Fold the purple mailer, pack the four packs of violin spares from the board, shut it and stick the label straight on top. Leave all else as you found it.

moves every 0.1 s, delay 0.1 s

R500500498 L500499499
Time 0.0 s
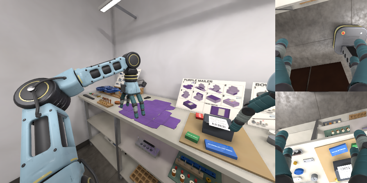C514 R571531285500600500438500578112t519434631i519566631m481566631r481434631e570513218 L494546350500600500562500422112t519566631i519434631m481434631r481566631e435520311 E553514

R500498498 L500498498
R500495498e500496501 L500495498e500495500
R499490499e500490501 L500489498e500490500
R499484499e500483500 L499483499e500484501
R499478498e500478501 L499477499e500478501
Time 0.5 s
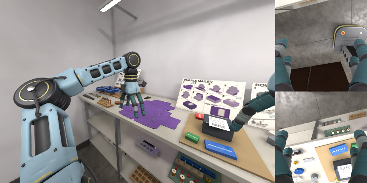C514 R571531285500600500438500578112t519434631i519566631m481566631r481434631e570513218 L494546350500600500562500422112t519566631i519434631m481434631r481566631e435520311 E553514

R500472498e498475502 L500472499e501474500
R500467498e494473504 L500467498e503470499
R500466498e493472504 L500466498e503470499
R500469499e496472503 L500468498e501471500
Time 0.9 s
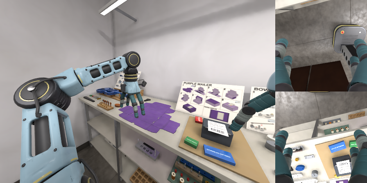C514 R571530285500600500438500578112t519434631i519566631m481566631r481434631e569513218 L494545350500600500562500422112t519566631i519434631m481434631r481566631e435520311 E553514

R500469498e497472502 L500469499e501471500
R500470498e498472501 L500470499e501472500
R500472498e500473501 L500472499e500472500
R499472498e500473501 L500472498e500473500
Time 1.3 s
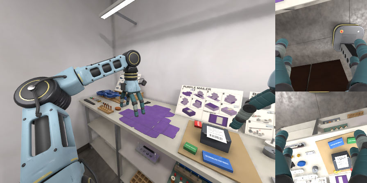C514 R571529285500600500438500578112t519434631i519566631m481566631r481434631e568512219 L494544350500600500562500422112t519566631i519434631m481434631r481566631e436519310 E553514

R500472498e499473502 L500471498e500472500
R500472498e500473501 L500471498e500473501
R500472498e498473502 L499471498e500472501
R500473498e500474501 L499472498e500473501
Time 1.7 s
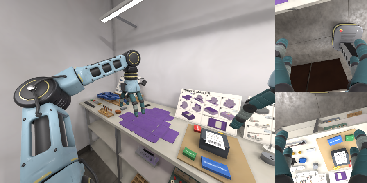C514 R571529285500600500438500578112t519434631i519566631m481566631r481434631e567511218 L494544350500600500562500422112t519566631i519434631m481434631r481566631e436518310 E553514

R499473499e501474501 L500473499e500473501
R499471498e499473502 L500471499e501472500
R500472498e501473501 L500472499e500472501
R500471498e499472501 L500471498e500472500
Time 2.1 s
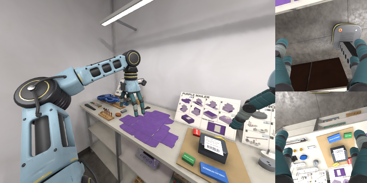C514 R571529285500600500438500578112t519434631i519566631m481566631r481434631e568512219 L494544350500600500562500422112t519566631i519434631m481434631r481566631e436519310 E553514

R500472498e501473501 L500472498e500472500
R500471498e500473501 L500471498e500472500
R499472498e501473501 L500471498e500472500
R499472498e501473501 L499471498e500472501
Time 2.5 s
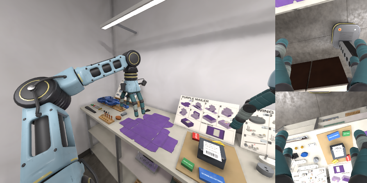C514 R571529285500600500438500578112t519434631i519566631m481566631r481434631e568512218 L494545350500600500562500422112t519566631i519434631m481434631r481566631e436519310 E553514

R499471498e499472502 L499471498e500472500
R500472498e501473501 L500472498e500472501
R500475498e505474499 L500475498e499473501
R500481498e507476498 L500480498e498477502
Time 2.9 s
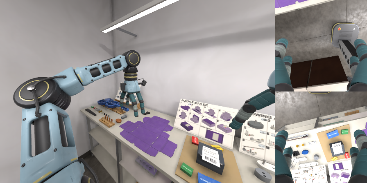C514 R571529285500600500438500578112t519434631i519566631m481566631r481434631e568512218 L494545350500600500562500422112t519566631i519434631m481434631r481566631e436519310 E553514

R500487498e505483498 L500486499e499484501
hold
hold
R500498498
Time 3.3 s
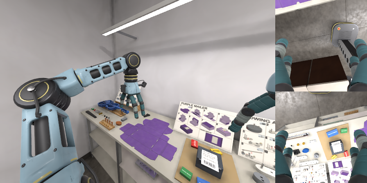C514 R571531285500600500438500578112t519434631i519566631m481566631r481434631e570513218 L494546350500600500562500422112t519566631i519434631m481434631r481566631e435520311 E553514

hold
hold
hold
Rt500507500i500493500m500493500r500507500 Lt500493500i500507500m500507500r500493500
Rt500512500i500488500m500488500r500512500 Lt500488500i500512500m500512500r500488500
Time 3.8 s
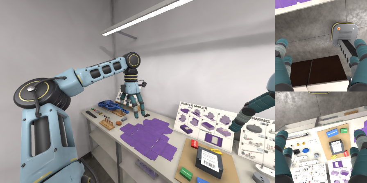C514 R571531285500600500438500578112t519434631i519566631m481566631r481434631e570513218 L494546350500600500562500422112t519566631i519434631m481434631r481566631e435520310 E553514

Rt500511500 Lt500488500i500512500m500512500r500488500
Rt500502500i500499500m500499500r500501500 Lt500498500i500502500m500501500r500499500
Rt500508501i500488502m500488502r500513502 Lt500492501i500513502m500513502r500487502
Rt500503500i500496500m500496500r500504500 Lt500497500i500503500m500503500r500497500
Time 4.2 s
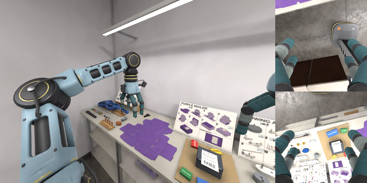C514 R571531285500600500438500578094t519445631i519555631m481555631r481445631e570513218 L494546350500600500562500422093t519554631i519445631m481445631r481555631e435520311 E553514

Rt500510501i500485501m500485501r500515501 Lt500490501i500514501m500515501r500485501
Rt500518500i500472499m500472499r500527499 Lt500482500i500527499m500527499r500473499
Rt500502500i500498500m500498500r500502500 Lt500497500i500504500m500504500r500496500
Rt500493498i500510498m500510498r500490498 Lt500507498i500491498m500490498r500510498
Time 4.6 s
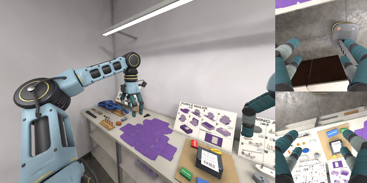C514 R571531285500600500438500578078t519452632i519546633m481546633r481454633e570513218 L494546350500600500562500422079t519548632i519453632m481453633r481547633e435520311 E553514

Rt500488499 Lm500483498r500517498
Lt500507499
hold
Lm500498500
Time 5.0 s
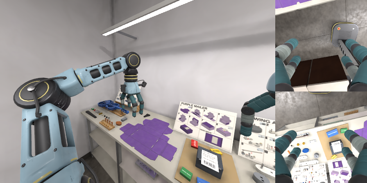C514 R571531285500600500438500578085t519449631i519550631m481550631r481450631e570513218 L494546350500600500562500422084t519551631i519451631m481450631r481550631e435520311 E553514

Rt500506500i500493500m500493500r500507500 Lt500492500i500508500m500508500r500493500
Rt500511500i500488500m500488500r500512500 Lt500487500i500513500m500512500r500487500
Rt500511500i500488500m500488500r500512500 Lt500488500m500512500
Rt500500499i500498500m500498500r500502500 Lt500496500i500506500m500505500r500494500
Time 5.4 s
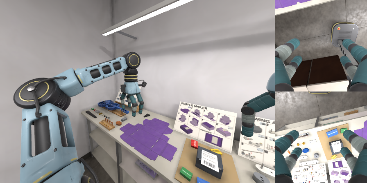C514 R571531285500600500438500578072t519456631i519544631m481544631r481456631e570513218 L494546350500600500562500422069t519542631i519457631m481456631r481544631e435520310 E553514

Rt500507499i500487499m500487499r500513499 Lt500488499i500519498m500519498r500481498
Rt500504500i500496500m500496500r500504500 Lt500495500i500506500m500506500r500493500
Rt500511500i500485499m500485499r500515499 Lt500487499i500517498m500517498r500483498
Rt500502500i500499500m500499500r500501500 Lt500504501i500493501m500494501r500506501
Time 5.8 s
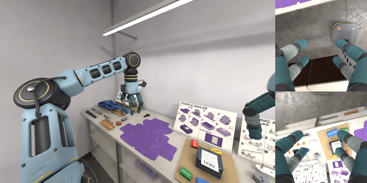C514 R571531285500600500438500578057t519462631i519536631m481536631r481464631e570513218 L494546350500600500562500422048t519533631i519470630m481468631r481531630e435520311 E553514

Ri500503500m500503500r500497500
Rt500497500 Lm500491501r500510501
Lt500503500
hold
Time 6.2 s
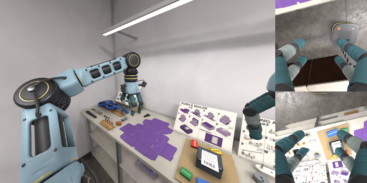C514 R571531285500600500438500578057t519463631i519536631m481536631r481464631e570513218 L494546350500600500562500422057t519537632i519464631m481464631r481536631e435520310 E553514

Rt500507500i500492500m500492500r500508500 Lt500493500i500507500m500508500r500492500
Rt500512500i500488500m500488500r500512500 Lt500488500i500512500m500512500r500488500
Rt500512500i500488500m500488500r500512500 Lt500488500m500512500r500488500
Rt500503499i500495499m500495499r500505499 Lt500496499i500506499m500506499r500494499
Rt500511497i500483495m500483495r500517495 Lt500488497i500518495m500519495r500482495
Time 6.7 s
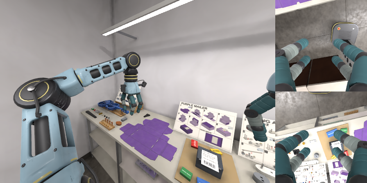C514 R571531285500600500438500578039t519472631i519528631m481528631r481472631e570513218 L494546350500600500562500422039t519527632i519472632m481472632r481528631e435520310 E553514

Rt500504499i500493499m500493499r500507499 Lt500495499i500507499m500507499r500494499
Rt500512497i500483495m500483495r500517495 Lt500489498i500515496m500515496r500485496
Rt500500501i500499501m500499501r500501501 Lt500503501i500495502m500494502r500506502
Rt500497502i500506503m500506503r500494503
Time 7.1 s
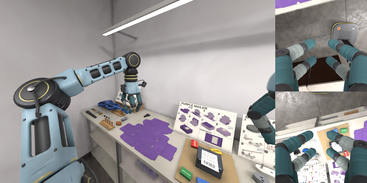C514 R571531285500600500438500578020t519480629i519517629m481517629r481483629e570513218 L494546350500600500562500422020t519519630i519483629m481484629r481517629e435520311 E553514

hold
Rr500492502 Lm500495501
hold
Ri500502500m500502500r500498500
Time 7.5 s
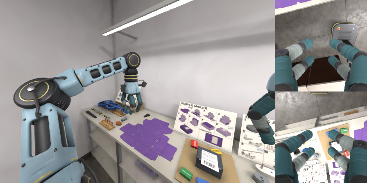C514 R571531285500600500438500578027t519478631i519521631m481521631r481479631e570513218 L494546350500600500562500422028t519522631i519478631m481479631r481522631e435520310 E553514

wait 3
L499499497
R499499496 L499498496
hold
hold
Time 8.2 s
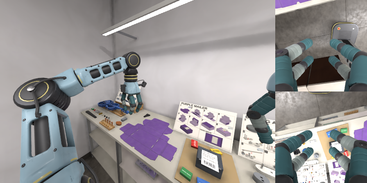C514 R571531285500600500438500578030t519477631i519523631m481523631r481477631e570513217 L494546350500600500562500422029t519522631i519477631m481477631r481523631e435520310 E553514

hold
hold
R500500498
R499501500501499501500
R497503503503495503500
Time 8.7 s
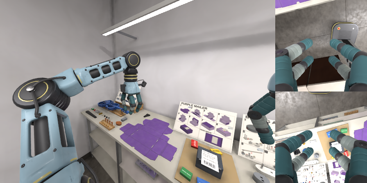C514 R571531284500600500438500578030t519477631i519523631m481523631r481477631e570512217 L494546350500600500562500422029t519522631i519477631m481477631r481523631e435520310 E553514

R494507509506490506500
R490511517510484509500
R485513524515478513500e515506497
R479514530521473516500e519508495
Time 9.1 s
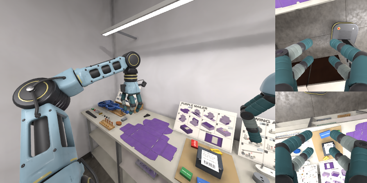C514 R568533289492600506429490570030t519477631i519523631m481523631r481477631e572513217 L494546350500600500562500422029t519522631i519477631m481477631r481523631e435520310 E553514

R472511535527469520500e524510493
R465506537533467522500e528514492
R461498538540468525500e532518490
R460488536546470526500e535522488
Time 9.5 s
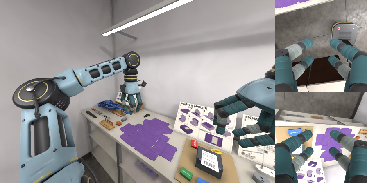C514 R558537301466590526416458535030t519477631i519523631m481523631r481477631e579517216 L494546350500600500562500422029t519522631i519477631m481477631r481523631e435520310 E553514

R462475533552475527500e538526486
R470462529557482527500e539529483
R483451523560491526500e539533481
R500445517561503524500e538536478
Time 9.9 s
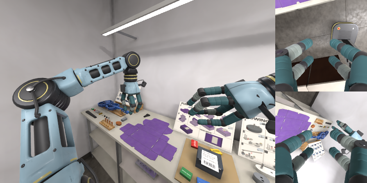C514 R545528313432551552432430479030t519477631i519523631m481523631r481477631e590524212 L494546350500600500562500422029t519523631i519477631m481477631r481523631e435520310 E553514

R520445510558515522500e537540476
R541451504552527519500e535542473
R561464497543537515500e532545471
R577482491532546510500e528546470
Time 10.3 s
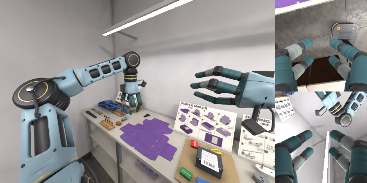C514 R551510318437492577442439447030t519477631i519523631m481523631r481477631e601535205 L493546350500600500562500422029t519523631i519477631m481477631r481523631e435520310 E553514

R586504483519552505500e524547468
R589528475505555500500e519544467
R586550466492555496500e515542465
R578569458480551492500e511539464
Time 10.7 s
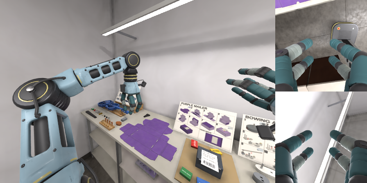C514 R580510314488471595421445473030t519477631i519523631m481523631r481477631e610548194 L493546350500600500562500422029t519523631i519477631m481477631r481523631e434520310 E553514

R565586452468545492500e507535468
R548605450458537496500e504534475
R527621451451529503500e502531485
R506633451448522510500e500530496
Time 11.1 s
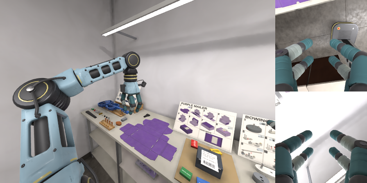C514 R602539300534503594418453531030t519477631i519523631m481523631r481477631e613561183 L493546350500600500562500422029t519523631i519477631m481477631r481523631e434520311 E553514

R488634450447516515500e500527502
R476625446449512517500e498525509
R469608443452509516500e498523511
R468587442457507513500e498522510
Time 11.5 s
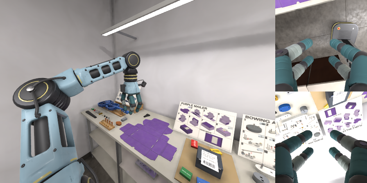C514 R599583284545556570432471567030t519477631i519523631m481523631r481477631e613570182 L493546350500600500562500422029t519523631i519477631m481477631r481523631e435520311 E553514

R471567446463505510500e497518511
R476549454470503507500e498513508
R482533464477502505500e498509508
R488520476485501503500e499506505
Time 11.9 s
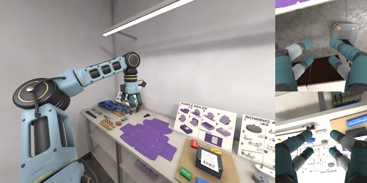C514 R592604268541580543437491577030t519477631i519523631m481523631r481477631e612577184 L493546350500600500562500422029t519523631i519477631m481477631r481523631e435520311 E553514

R493510487491500502500e500504503
R497504494496500501500
hold
hold
